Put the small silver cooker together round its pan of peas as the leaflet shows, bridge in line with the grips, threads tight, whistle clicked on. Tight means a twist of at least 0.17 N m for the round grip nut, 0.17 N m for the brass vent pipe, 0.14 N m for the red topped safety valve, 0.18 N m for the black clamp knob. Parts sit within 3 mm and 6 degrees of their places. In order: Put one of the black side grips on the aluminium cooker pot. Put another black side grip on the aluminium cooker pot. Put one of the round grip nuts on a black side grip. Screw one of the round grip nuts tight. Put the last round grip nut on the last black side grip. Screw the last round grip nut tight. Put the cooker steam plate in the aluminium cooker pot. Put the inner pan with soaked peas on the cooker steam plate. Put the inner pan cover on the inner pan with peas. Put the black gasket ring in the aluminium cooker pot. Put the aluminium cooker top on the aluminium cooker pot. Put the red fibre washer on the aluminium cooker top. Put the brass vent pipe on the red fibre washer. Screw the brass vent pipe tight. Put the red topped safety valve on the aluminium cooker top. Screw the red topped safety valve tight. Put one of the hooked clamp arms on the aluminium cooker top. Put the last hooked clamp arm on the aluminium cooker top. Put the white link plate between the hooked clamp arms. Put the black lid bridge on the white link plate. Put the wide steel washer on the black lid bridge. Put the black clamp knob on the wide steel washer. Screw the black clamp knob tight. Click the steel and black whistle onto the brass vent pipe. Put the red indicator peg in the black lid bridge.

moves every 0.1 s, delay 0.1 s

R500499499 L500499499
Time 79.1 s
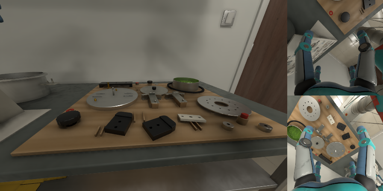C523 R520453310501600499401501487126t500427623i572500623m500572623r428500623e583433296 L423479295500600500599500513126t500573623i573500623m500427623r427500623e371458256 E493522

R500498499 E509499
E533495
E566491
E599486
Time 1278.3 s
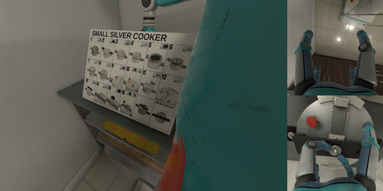C539 R506537394500600499454501589023t500481611i583500618m500517611r417500619e568471358 L413536192500600499587501550126t500573623i573500623m500427623r427500623e405467122 E440538

R500500500
hold
hold
hold
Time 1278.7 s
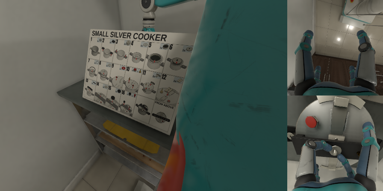C539 R506538394500600499454501589023t500481611i583500618m500517611r417500619e568472358 L413536192500600499587501550126t500573623i573500623m500427623r427500623e405467122 E440538

R501499499
R501500499
hold
R500500500
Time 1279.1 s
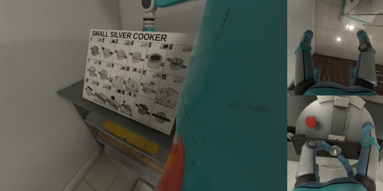C539 R506538393500600499454501589023t500481611i583500618m500517611r417500619e568472358 L413536192500600499587501550126t500573623i573500623m500427623r427500623e405467122 E440538

hold
hold
R501499499
hold
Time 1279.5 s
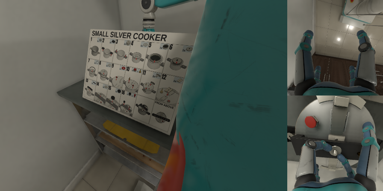C539 R506539394500600499454501589023t500481611i583500618m500517611r417500619e568472358 L413536192500600499587501550126t500573623i573500623m500427623r427500623e405467122 E440538

hold
hold
R500498500t500501500m500498499
Rt500499500m500501500
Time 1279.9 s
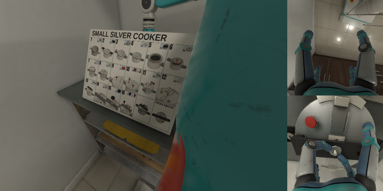C539 R506539393500600499454501589023t500481611i583500618m500517611r417500619e568472358 L413536192500600499587501550126t500573623i573500623m500427623r427500623e405467122 E440538

Rt500498500m500502500
Rt500496500m500504500
Rt500492500i505500497m500509500r495500497
Ri509500494r491500494
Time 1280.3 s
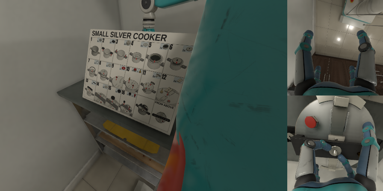C539 R506539393500600499454501589028t500478611i583500618m500520611r417500618e568472358 L413536192500600499587501550126t500573623i573500623m500427623r427500623e405467122 E440538

Ri510500493r490500493
Ri508500494r492500494
Ri505500496r494500495
Ri503500497m500501500
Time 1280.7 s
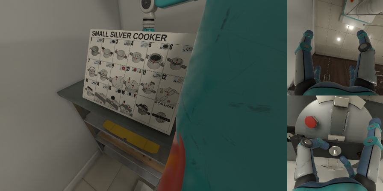C539 R506539394500600499454501589041t500472611i594500610m500526611r406500611e568472358 L413536192500600499587501550126t500573623i573500623m500427623r427500623e405467122 E440538

R501498499i502500498r498500498
Rr498500498
hold
R500496500r497500497
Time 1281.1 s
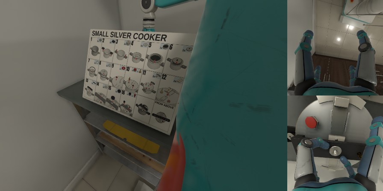C539 R506539393500600499454501589042t500472611i596500609m500527611r406500611e568472358 L413536192500600499587501550126t500573623i573500623m500427623r427500623e405467122 E440538

R500494500
R501491500
R501490500
R501488500
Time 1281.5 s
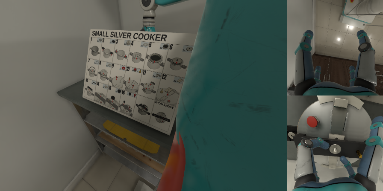C539 R506536394500600499455501589042t500472611i596500609m500527611r406500610e569471358 L413536192500600499587501550126t500573623i573500623m500427623r427500623e405467122 E440538

R501487499
R502485499
R503485499
R504486499500496500500
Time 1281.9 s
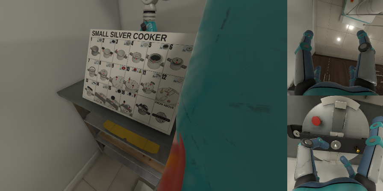C539 R507531393500600499455501589042t500472611i596500609m500527611r406500610e569469358 L413536192500600499587501550126t500573623i573500623m500427623r427500623e405467122 E440538

R505488500500492500500
R506490501500490500500
R507492500500488500500
R507494500500487500500
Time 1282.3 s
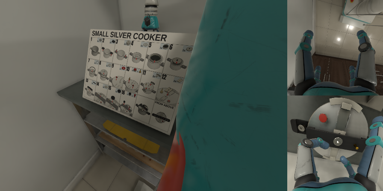C539 R509527393500600499442501581042t500472611i596500609m500527611r406500610e571464357 L413536193500600499587501550126t500573623i573500623m500427623r427500623e405467122 E440538

R506495500500487500500
R506497500500487500500r497500497
R507498501500486500500
R507498501500486500500
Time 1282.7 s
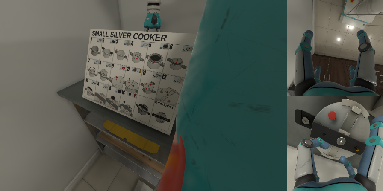C539 R511526394500600499429501570042t500472611i596500609m500527611r406500610e573463356 L413536192500600499587501550126t500573623i573500623m500427623r427500623e405467122 E440538

R506497501500487500500
R506497500500489500500
R505497500501491500500
R504498499500493500500
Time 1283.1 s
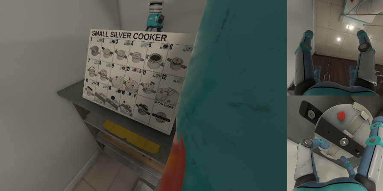C539 R514525394500600499417501556042t500472611i596500609m500527611r406500610e574460355 L413536192500600499587501550126t500573623i573500623m500427623r427500623e405467122 E440538

R503498500500495500500
hold
hold
R500498499500500500500
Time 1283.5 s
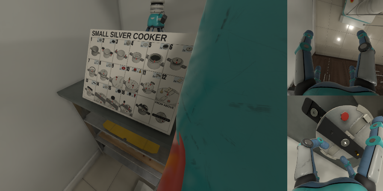C539 R514525394500600499414501550042t500472611i596500609m500527611r406500610e575459355 L413536192500600499587501550126t500573623i573500623m500427623r427500623e405467122 E440538

hold
hold
hold
B498500500
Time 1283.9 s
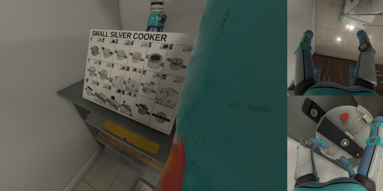C539 R514525394500600499414501550042t500472611i596500609m500527611r406500610e575459355 L413536192500600499587501550126t500573623i573500623m500427623r427500623e405467122 E440538

B491500500
B480500500
B470500501
B462500501
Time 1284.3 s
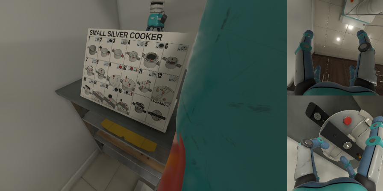C538 R517524391501600499413501550042t500472611i596500609m500527611r406500610e578458352 L416535190500600499586501550126t500573623i573500623m500427623r427500623e409466119 E440538

B453500502
B445500502
B440500502
B436500502
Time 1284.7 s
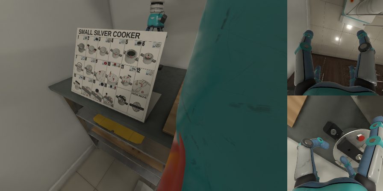C538 R517525393501600499414501551042t500472611i596500609m500527611r406500610e575459355 L415536192500600499587501549126t500573623i573500623m500427623r427500623e404466123 E440538

B433500503
B432500503
B432500503
B435500503
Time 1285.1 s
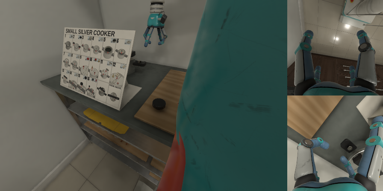C537 R522523388501600499414501551042t500472611i596500609m500527611r406500610e579457350 L419534187500600499587501549126t500573623i573500623m500427623r427500623e407465119 E440538

R501499500 B440500502
B446500502
B453500502
B461500502
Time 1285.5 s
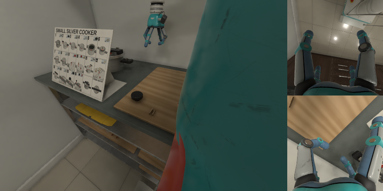C538 R518525393500600499413501550042t500472611i596500609m500527611r406500610e576459355 L417535191499600499587501550126t500573623i573500623m500427623r427500623e407466122 E440538

B471500502
B481500502
hold
hold
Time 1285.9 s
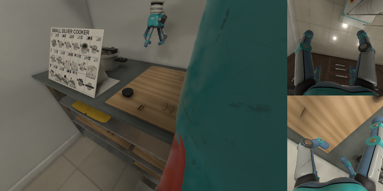C538 R514528390500600499413500550042t500472611i596500609m500527611r406500610e574463351 L414539188499600499586501550126t500573623i573500623m500427623r427500623e405470119 E440538

hold
hold
hold
hold
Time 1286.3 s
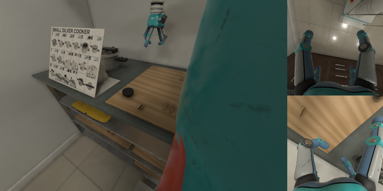C538 R515528390500600499413501550042t500472611i596500609m500527611r406500610e575463351 L414539188500600499586501550126t500573623i573500623m500427623r427500623e406470118 E440538

hold
L500499500
hold
hold
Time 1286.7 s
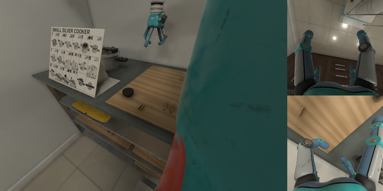C538 R514529390500600499413501550042t500472611i596500609m500527611r406500610e575463351 L414539189500600499586501550126t500573623i573500623m500427623r427500623e406470118 E440538

hold
Rt500496504i498500502m500505504r500500499
Rt500484511i491500507m500518511r507500505
Rt500471513i483500512m500534513r515500510
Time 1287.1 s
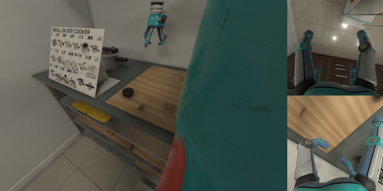C538 R514529390500600499413501550046t500470613i595500609m500529613r407500611e575463351 L414539189500600499586501550126t500573623i573500623m500427623r427500623e406470118 E440538

Rt500463508i479500512m500539508r518500510
Rt500472502i484500509r513500506
Rt500482499m500516499r506500502
Rm500506499r501500499
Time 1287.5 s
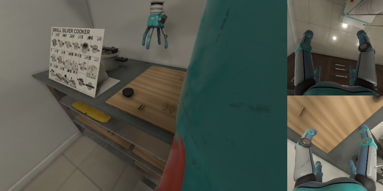C538 R514529390500600499413501550123t500433624i575500622m500569624r428500625e575463351 L414539189500600499586501550126t500573623i573500623m500427623r427500623e406470118 E440538

Rr498500498
Rt500503500i496500500m500497500r500500497
R499500497500497500500t500512500i488500500m500488500r508500497
R497501493500492500500
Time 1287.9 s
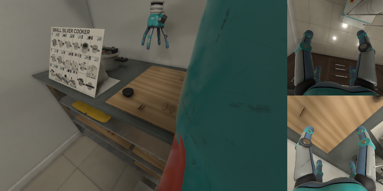C538 R514529390500600499413501550126t500430624i571500624m500570624r432500626e575463351 L414539189500600499586501550126t500573623i573500623m500427623r427500623e406470118 E440538

R495503490500487500500t500510499i489500499m500490499
R493504487500484500500t500507499i490500499m500490499r508500498
R492504485500483500500t500506500i489500500m500489500r510500500
R492504485500482500500t500505500i488500500m500488500r511500500
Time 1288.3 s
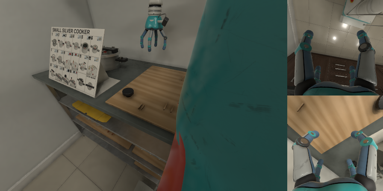C538 R512531385501600499405501531100t500443623i556500623m500556623r443500623e575463351 L414539189500600499586501550126t500573623i573500623m500427623r427500623e406470118 E440538

R492504486500481500500t500506500i489500500m500489500r511500500
R493504487500482500500t500507500i495500500m500496500r505500500
R494503486500482500500t500508500i496500500m500496500r505500500
R493503485500482500500t500502500m500499500r501500500
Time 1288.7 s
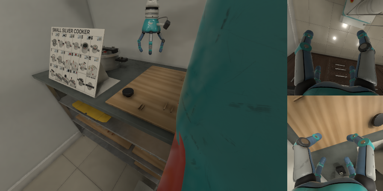C538 R508533379501600500400501504083t500450623i546500623m500546623r453500623e574465352 L414539189500600499586501550126t500573623i573500623m500427623r427500623e406470118 E440538

R493504486500482500500i492500499m500492499r508500499
R492504487500482500500t500499500i499500500m500499500r502500500
R492504486499482500500t500501500i499500500m500499500
R493505486499482500500t500506500i496500500m500495500r505500500
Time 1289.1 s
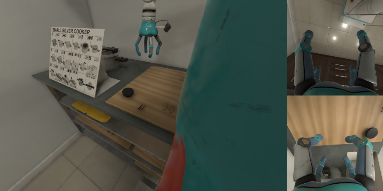C538 R505535373501600500403501477077t500452623i542500623m500542623r458500623e573468352 L414539189500600499586501550126t500573623i573500623m500427623r427500623e406470118 E440538

R493505486500482500500t500502500i502500500m500501500r499500500
R493504486500482500500t500502500i499500500m500498500r502500500
R493504486500482500500t500501500i503500500m500504500r497500500
R492504485500482500500m500503500
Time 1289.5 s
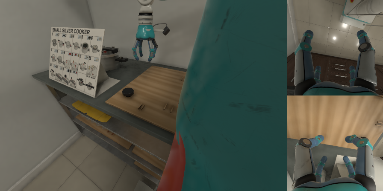C538 R501538367501600500413501451073t500455623i541500623m500541623r459500623e572471353 L414539189500600499586501550126t500573623i573500623m500427623r427500623e406470118 E440538

R492505485500482500500
R492506486500482500500
R492506486500482500500
R492506486500482500500
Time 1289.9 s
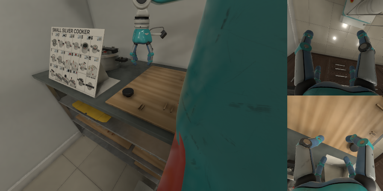C538 R498541361501600500430501429075t500456623i543500623m500544623r457500623e569475354 L414539189500600499586501550126t500573623i573500623m500427623r427500623e406470118 E440538

R492507486500482500500
R493508487500482500500
R493508487500482500500
R492507486500482500500
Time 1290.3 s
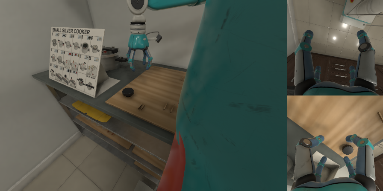C538 R494545355502600501452501412075t500456623i543500623m500544623r457500623e566480355 L414539189500600499586501550126t500573623i573500623m500427623r427500623e406470118 E440538

R491507486500482501500
R491507486500482501500
R491508486500483500500
R491509486500482500500
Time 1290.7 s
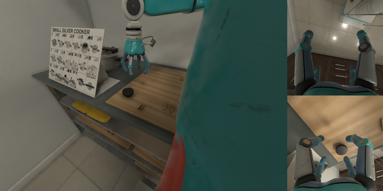C538 R490550348501600501480501402075t500456623i543500623m500544623r457500623e561487356 L414539189500600499586501550126t500573623i573500623m500427623r427500623e406470118 E440538

R491508486500482500500
R492507486500482500500
R491507486500482500500
R491507486500483500500
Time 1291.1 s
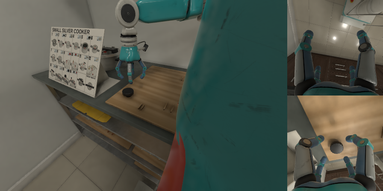C538 R486553343501600501505501400075t500456623i543500623m500544623r457500623e558490356 L414539189500600499586501550126t500573623i573500623m500427623r427500623e406470118 E440538

R493506488500486500500
R496504491500489500500
R498501495500494500500
hold
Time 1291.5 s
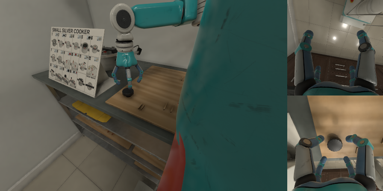C538 R484556338501600501524501403075t500456623i543500623m500544623r457500623e554494355 L414539189500600499586501550126t500573623i573500623m500427623r427500623e406470118 E440538

hold
hold
hold
R500500500
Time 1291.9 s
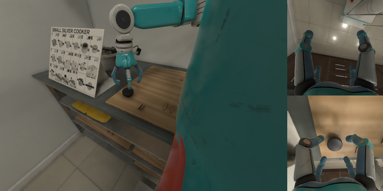C538 R483556338501600501524501403075t500456623i543500623m500544623r457500623e553494355 L414539189500600499586501550126t500573623i573500623m500427623r427500623e406470118 E440538

R499502499
R498504498
R498505498
R498505498
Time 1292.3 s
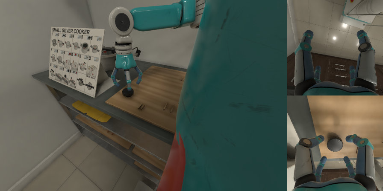C538 R483558338501600501524501403075t500456623i543500623m500544623r457500623e553495355 L414539189500600499586501550126t500573623i573500623m500427623r427500623e406470118 E440538

R498505498
R498505498
R499505498
R499505498500500501500
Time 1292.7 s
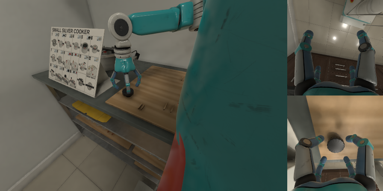C538 R482561337501600501524501403075t500456623i543500623m500544623r457500623e551498354 L414539189500600499586501550126t500573623i573500623m500427623r427500623e406470118 E440538

R499506499
R500505499
R501505499
R501504500
